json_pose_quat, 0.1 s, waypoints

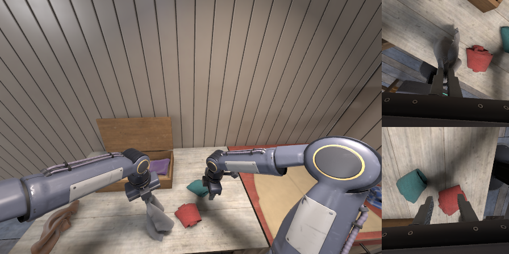R 385 -123 191, 1 5 -100, -100 -3 -1, 44. L 336 145 266, 0 0 -100, 43 -90 0, 7. Base. Camera 60 -7 796, 83 -6 -56, -8 -100 0
{"right": {"position": [0.385, -0.123, 0.191], "rotation": [0.021, -0.718, 0.695, 0.015], "gripper": 0.044}, "left": {"position": [0.336, 0.145, 0.266], "rotation": [0.001, 0.975, 0.221, 0.000], "gripper": 0.007}, "base": [0.000, 0.000, 0.000]}

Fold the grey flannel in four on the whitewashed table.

{"right": {"rotation": [0.021, -0.718, 0.695, 0.021]}, "left": {"position": [0.337, 0.145, 0.267], "rotation": [-0.001, 0.975, 0.221, 0.001], "gripper": 0.005}}
